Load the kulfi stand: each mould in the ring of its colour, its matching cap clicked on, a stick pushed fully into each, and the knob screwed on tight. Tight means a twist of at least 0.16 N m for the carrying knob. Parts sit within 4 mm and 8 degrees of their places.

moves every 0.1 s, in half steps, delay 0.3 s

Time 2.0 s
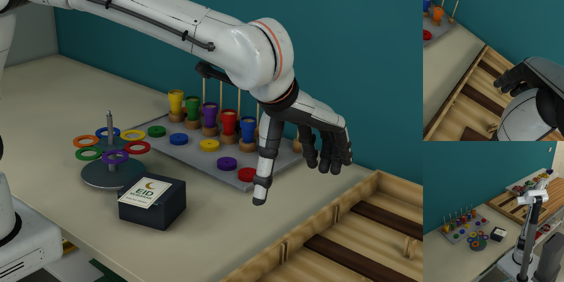C526 R534629476499600500568501573136t521485675i530648677m506649678r482650673l460647646e419546484

R498520501e500522500
R498536501e500536500
R498546501e502542500
R498552501e502544499
R498544500e502542500
R498540500e500542500
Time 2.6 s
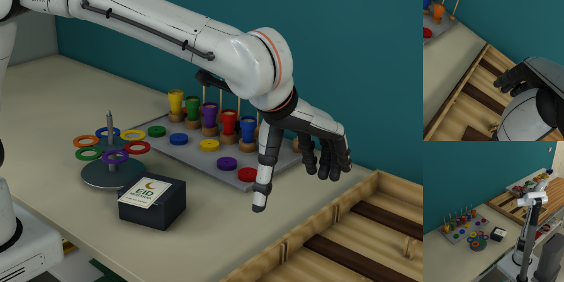C526 R534634476499600500568501573136t521485675i530648677m506649678r482650673l460647646e419551484

R498538501e500542500
R498540501e500542500
R498540501e500542500
R498540501e500542500
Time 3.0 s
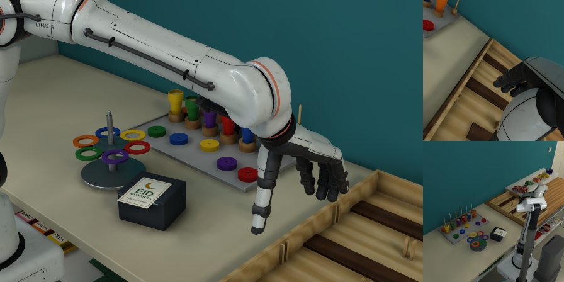C526 R534644476499600500568501573136t521485675i530648677m506649678r482650673l460647646e419560484

R498534501e500540500
R500524502e498538501
hold
R498500500
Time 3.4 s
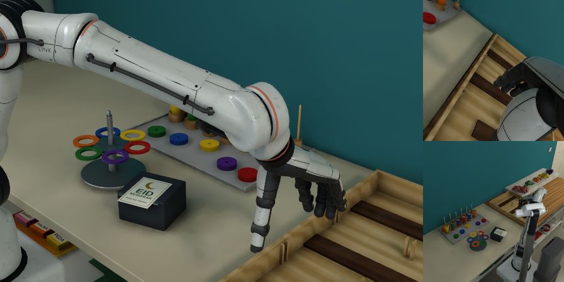C526 R534655476499600500568501573136t521485675i530648677m506649678r482650673l460647646e419572484

hold
hold
R498500501
hold
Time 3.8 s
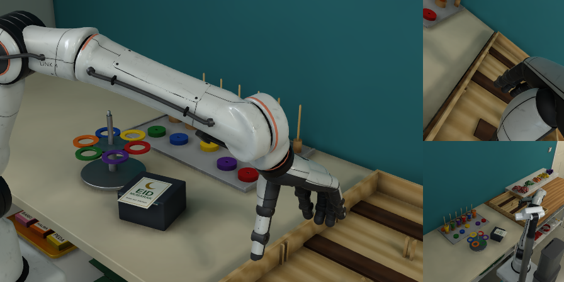C526 R534657476499600500568501573136t521485675i530648677m506649678r482650673l460647646e419574484

Ri499500500m500493500r500499500
Ri496500500m500459494r500474501l501492504
Ri493500500m501424465r501432485l504456509
Ri493500499m503427439r503412443l509416484
Rm504457437r503439428l509419444
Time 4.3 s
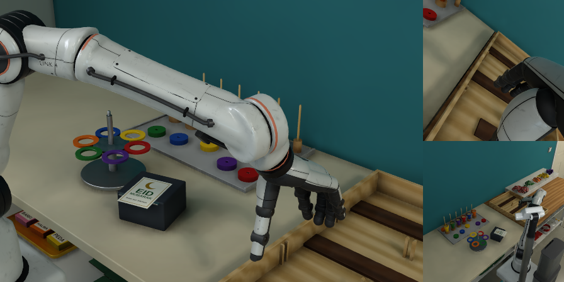C526 R534657476499600500568501573136t521485675i530648677m506648678r482650673l460647646e419574484

Rr502476444l507456432
Rr501497478l502491459
Rm500499496r501499496l500502485
Rt500502501i500499500r500501494l500501495
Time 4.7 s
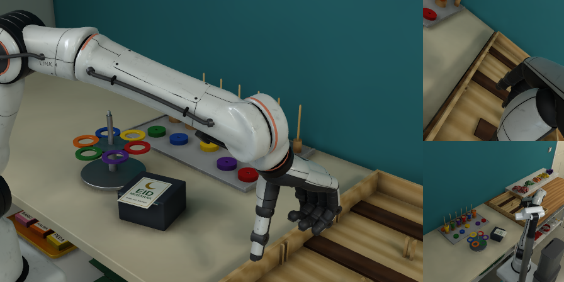C526 R534657476499600500568501573098t521484675i522644678m509563613r485557610l470555614e419574484

R497498512t500507501i500494500r500501494
R494498525500498500500t500511501i500491500l500501498
R486498548500496500500t500514501i500492499
R480500571500494498500i500491499
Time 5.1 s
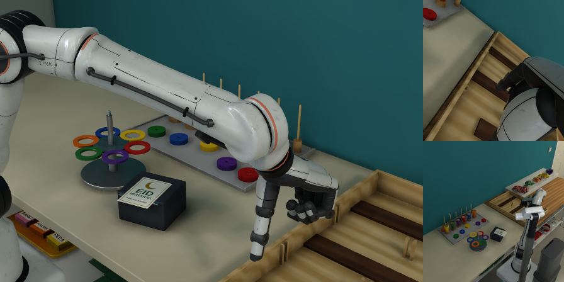C526 R534657476499600500568501573096t521485675i522642678m509562606r486556599l470555586e419574484

R479500592499492498500i500489500
R480500604499492498500t500503498i500488500
R479498608500492498500t500508499i500488500
R475496607500492498500t500511500i500489500
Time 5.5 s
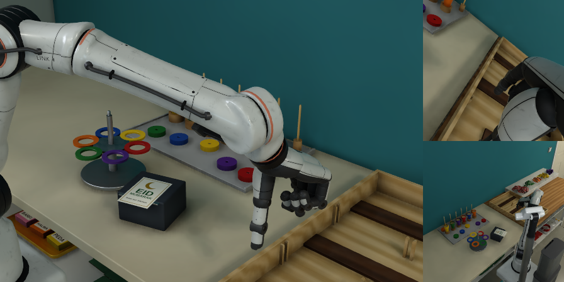C526 R532657486499600500566500575075t522500678i522630678m509562605r486557594l470556584e415572487

R477496610500492498500t500512500i500488500
R477498610502490499500t500512500i500495500
R476498612502490499500t500511500i500495500
R477496610503492497500t500511500
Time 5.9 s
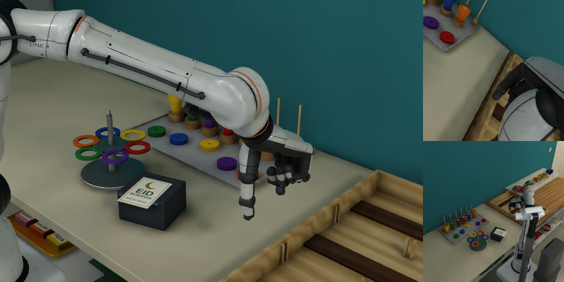C526 R527657512501600498561501579057t522509677i522614678m509562605r486557594l470556584e408569495

R477494610503492497500t500506500i500490499m500500499r500500499l501500499
R477492608500492498500t500499500i500499500m500501500r500501500l501500500
R477494608500490498500t500502500m500500501r500501500
R477498608503490497500i499504500m500500501r500500501l500500501
